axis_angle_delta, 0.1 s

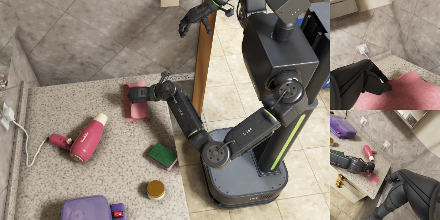R 337 -86 302, 0 0 -100, 100 0 0, 81, tips 13 -10 103, 18 89 104, 3 90 105, -11 90 102, -24 88 86. L 593 -32 53, 34 -41 -84, -93 -2 -37, 0, tips 12 -30 105, 14 -43 106, 5 -38 53, -9 -36 47, -18 -35 43. Camera 582 814 1128, -8 -57 -82, -99 15 0

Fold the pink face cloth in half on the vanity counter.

right position: 0.0 0.0 0.0; rotation: -0.78 0.57 0.26 0.1
left position: 1.7 0.1 -0.8; rotation: -0.06 1.00 0.00 6.4; gripper: 0.1; thumb: 0.2 -1.9 -0.7; index: 0.4 1.8 -0.8; middle: 0.0 0.0 0.0; ring: 0.0 0.0 0.0; little: 0.1 0.1 0.1
